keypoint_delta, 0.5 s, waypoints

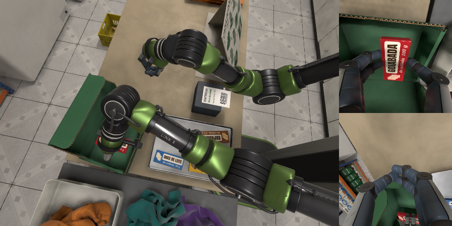R -46 559 370, -27 95 15, 84 30 -46, 0, tips 0 -1 143, 12 2 144, -12 1 145. L -151 616 109, -16 99 5, -32 0 -95, 45, tips 0 29 144, 12 -33 146, -12 -32 147. Base. Camera 727, 5 94 34, 100 -5 0

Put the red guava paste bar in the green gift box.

R501499500t500519488i500488494m500485492 L494554503504499515494499487t500486496i500510498m500517496 B500500500
